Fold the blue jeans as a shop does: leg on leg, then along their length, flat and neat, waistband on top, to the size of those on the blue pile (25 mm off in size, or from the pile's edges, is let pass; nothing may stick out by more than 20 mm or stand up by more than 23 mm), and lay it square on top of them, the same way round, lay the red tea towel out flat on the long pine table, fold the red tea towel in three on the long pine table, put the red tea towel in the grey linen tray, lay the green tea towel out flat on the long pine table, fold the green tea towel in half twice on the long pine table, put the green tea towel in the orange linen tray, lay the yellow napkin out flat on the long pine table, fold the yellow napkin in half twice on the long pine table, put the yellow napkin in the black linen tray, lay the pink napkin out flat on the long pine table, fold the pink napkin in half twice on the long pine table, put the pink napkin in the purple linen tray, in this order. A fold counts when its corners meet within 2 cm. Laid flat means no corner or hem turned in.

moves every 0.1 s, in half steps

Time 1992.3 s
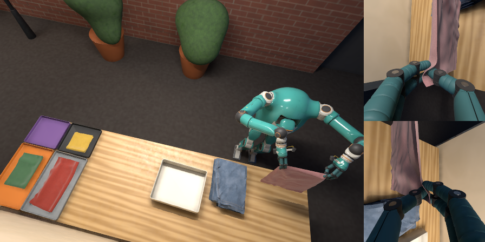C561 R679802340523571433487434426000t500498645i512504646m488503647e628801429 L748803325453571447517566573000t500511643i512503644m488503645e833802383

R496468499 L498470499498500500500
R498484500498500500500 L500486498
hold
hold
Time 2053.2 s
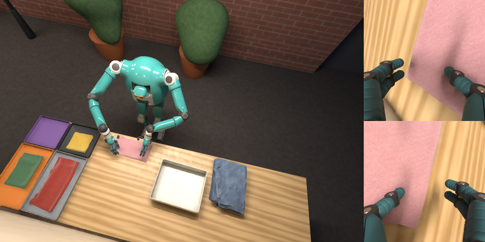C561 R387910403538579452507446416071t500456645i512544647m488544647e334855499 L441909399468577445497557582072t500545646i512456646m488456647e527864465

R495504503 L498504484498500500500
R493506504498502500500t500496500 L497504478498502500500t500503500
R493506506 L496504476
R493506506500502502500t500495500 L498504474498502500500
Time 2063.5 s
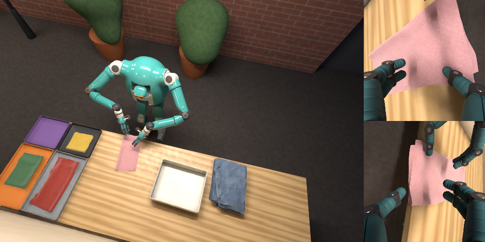C561 R404906445537569438500433426066t500458646i512541647m488541647e321865524 L426910422444579473538553576065t500541646i512459646m488459647e528860463

L517510494500506498500t500506500
L517510494500504498500
L517510494500504498500t500507500
L517510494500506498500t500508500
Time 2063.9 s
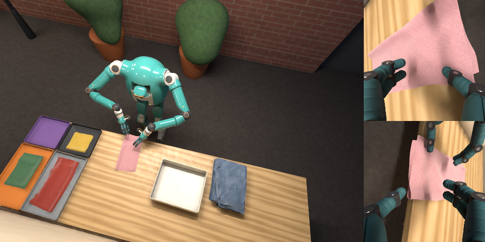C561 R404906445537569438500433426066t500458646i512541647m488541647e321865524 L428910421443579475540553575064t500540645i512459646m488459647e530858463

L515510494
L513510495498502499500
Lt500508500
Lt500509500
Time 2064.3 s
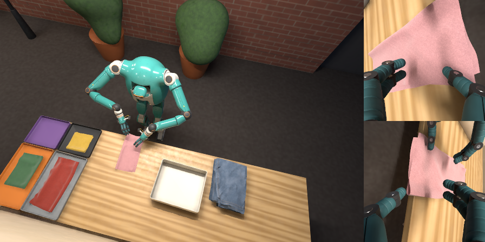C561 R404906445537569438500433426066t500458646i512541647m488541647e321865524 L430910420443578476541553574065t500541645i512459646m488459647e532858463

L506512499500502498500
Lt500509501
hold
L506510499
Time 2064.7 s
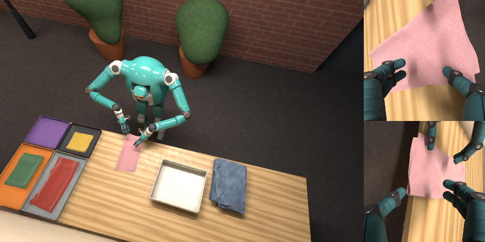C561 R404906445537569438500433426066t500458646i512541647m488541647e321865524 L430910420443578476542553574065t500541645i512459646m488459647e532857463

L506502499
L504494501t500510500
L503484505496498501500
L503478514492498502500t500505500
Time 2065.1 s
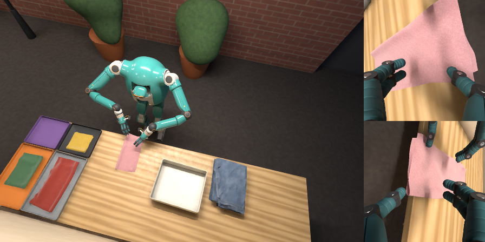C561 R404906445537569438500433426066t500458646i512541647m488541647e321865523 L430908421443578474541554574074t500550646i512459646m488459647e533857463

L505478532493498504500t500496500
L507484548493498504500t500493500
L508494552491496504500t500493500
L508500550489496505500
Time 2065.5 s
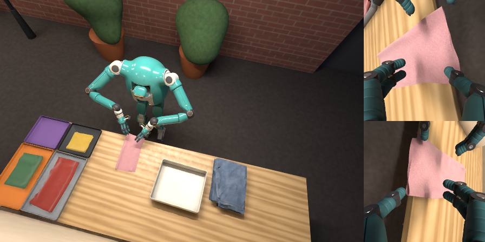C561 R404906445537569438500433426066t500458646i512541647m488541647e321865523 L432905430442574468538560570067t500544646i512459646m488459647e538858467

L507504546489496507500
L506506542489496507500
L506510534493498504500
L505510521494498501500
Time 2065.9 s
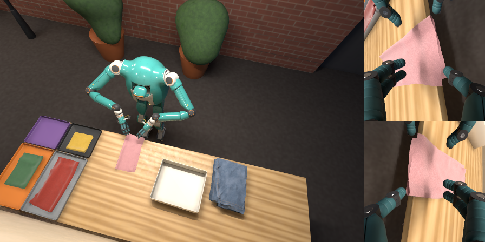C561 R404906445537569438500433426066t500458646i512541647m488541647e321865524 L433906438440570461534566567067t500543646i512459646m488459647e542864474

L502506510
L501502504
hold
hold
R501498496501500498500
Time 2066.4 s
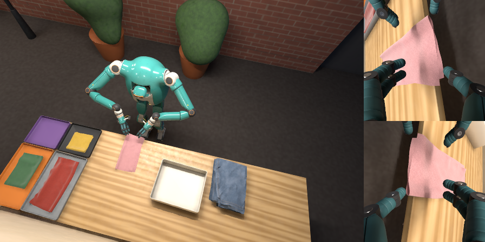C561 R404906445537569438500433426066t500458646i512541647m488541647e321865524 L433906439440569460534567566067t500543646i512459646m488459647e542865475

R504494491503500497500
R508492482505502495500
R511490477507502494500
R515494470507502494500
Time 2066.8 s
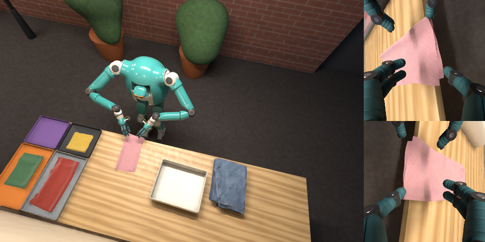C561 R406904441539570440497436424066t500458646i512541647m488541647e322864520 L434906439440570461534567566067t500543646i512459646m488459647e542865475

R516500465507502494500
R518502463507502494500
R518500463507502494500
R520500462506502492500
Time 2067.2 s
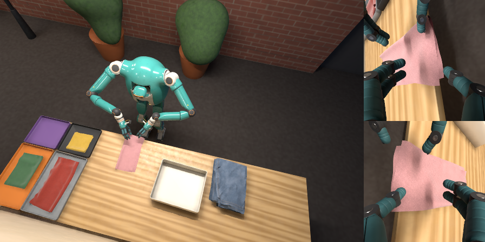C561 R410904434541571443493440420066t500458646i512541647m488541647e327863513 L434906439440570460534567566067t500543646i512459646m488459647e542865475

R519500460506502492500
R521504458507502494500
R521510460505502495500
R516516472503502495500
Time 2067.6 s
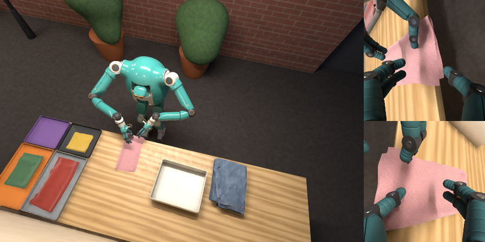C561 R414905425543572446489444418066t500458646i512541647m488541647e333863506 L434906439440570461534567566067t500543646i512459646m488459647e542865475

R507518486
R502516493502500500500
R501514498
R502508500
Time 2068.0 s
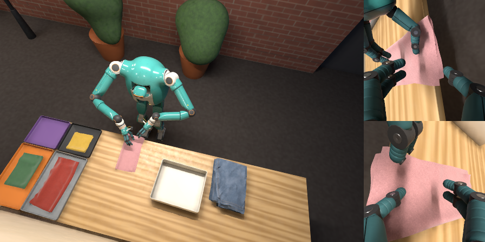C561 R415908423544572446488446417066t500458646i512541647m488541647e335864505 L433906439440570461534567566067t500543646i512459646m488459647e542865475

hold
hold
R500502500
hold
R500502500
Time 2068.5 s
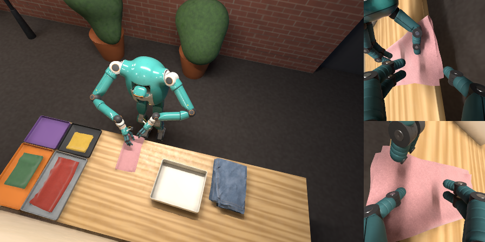C561 R416909423544572446488446417066t500458646i512541647m488541647e335865505 L434906439440570461534567566067t500543646i512459646m488459647e542865475

hold
R500502500
hold
R500502500
R500502500
hold
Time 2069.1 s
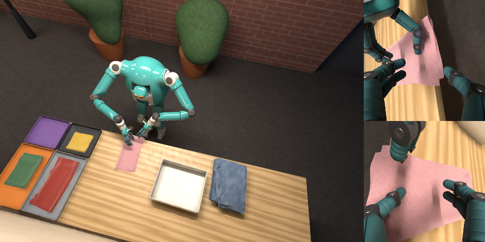C561 R416909423544572446488446417066t500458646i512541647m488541647e335865505 L434906439440570461534567566067t500543646i512459646m488459647e542865475

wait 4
R500502500
hold
R500502500
R500502500
hold
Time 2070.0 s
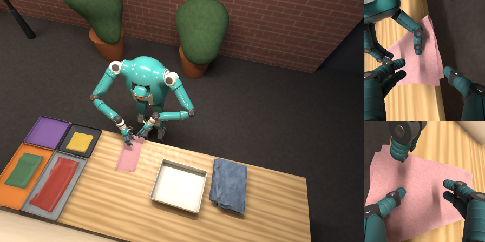C561 R416910423544572446488446417065t500459646i512541647m488541647e335865505 L434906439440570461534567566067t500543646i512459646m488459647e542865475

hold
hold
R500502500t500499500
hold
hold
Rt500498500
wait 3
R498502500t500497500
R497500503
hold
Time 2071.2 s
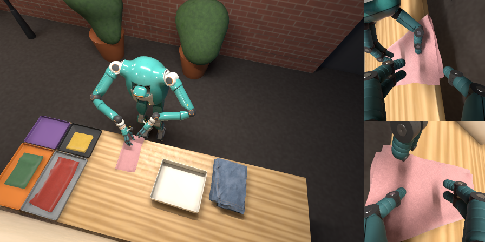C561 R415910423544572447488446417065t500458645i512541647m488541647e335865505 L434906439440570461534567567067t500543646i512459646m488459647e542865475

R497502505498500499500
R497502505
R495500505
R495500503
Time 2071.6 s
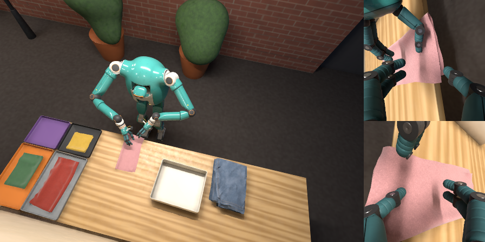C561 R414910424545571446487445417065t500458645i512541647m488541647e334865507 L434906439440570461534567567067t500543646i512459646m488459647e542865475

R497502503t500496501
R497502503
R497500505
R497502505
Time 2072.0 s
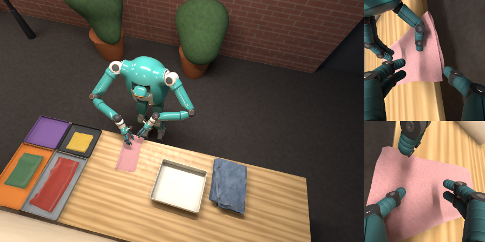C561 R414910425545571446487445417066t500458646i512541647m488541647e333865507 L434906439440570461534567566067t500543646i512459646m488459647e542865475

Rt500497500
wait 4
L500504500
Rt500496499 L502508500500500502500
L505514497
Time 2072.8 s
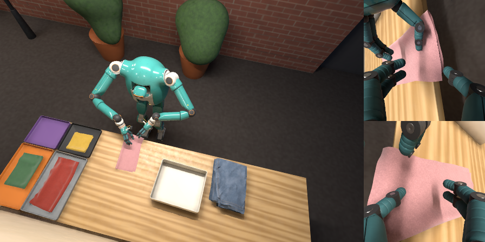C561 R414910425545571446487445417066t500458646i512541647m488541647e333865508 L434907439440569461533567567067t500543646i512459646m488459647e543866476

L509518494
L511522493
L513524493500500502500
L512526489
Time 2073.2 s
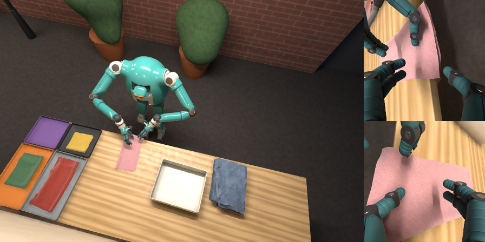C561 R414910425545571446487445417066t500457645i512541647m488541647e333865508 L436912438439569461533567567066t500543646i512459646m488459647e544866478

L511528485
Rt500497501 L508522482
L503516479
L498506474
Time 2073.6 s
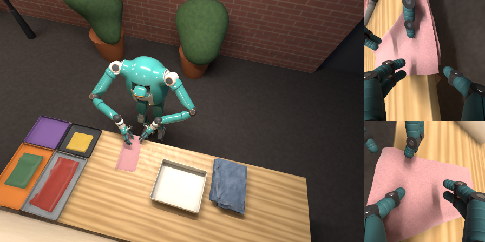C561 R414910425545571446487445417066t500457645i512541647m488541647e333865508 L437917434439569461532567567066t500543646i512459646m488459647e544867478

R500502500 L493500473
L493494481
L494488493
Rt500498500 L496486499
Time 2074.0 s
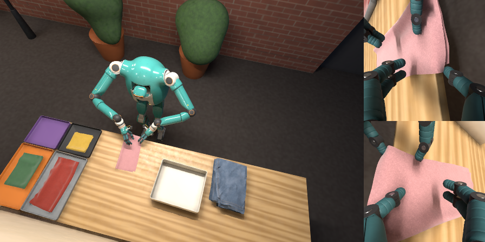C561 R414910425545571446487445417066t500457646i512541647m488541647e333865507 L436915430439569461533567567067t500543646i512459646m488459647e543865475

L496486501
hold
hold
hold
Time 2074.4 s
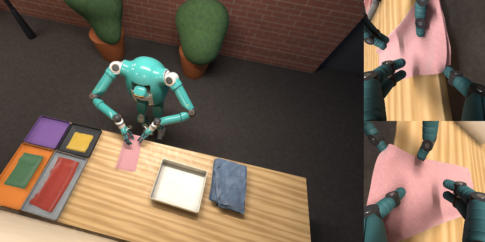C561 R414910425545571446487445417066t500458645i512541647m488541647e333865508 L436914430439569461532567567067t500543646i512459646m488459647e543865475

L501502504
L503506505
L504510509
L505514511
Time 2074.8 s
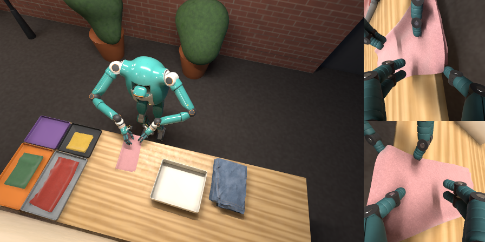C561 R414910425545571446487445417066t500458645i512541647m488541647e333865508 L436915432439569461533567567066t500543646i512459646m488459647e543865476

L505516513
L505516511
L504514507
L501510506
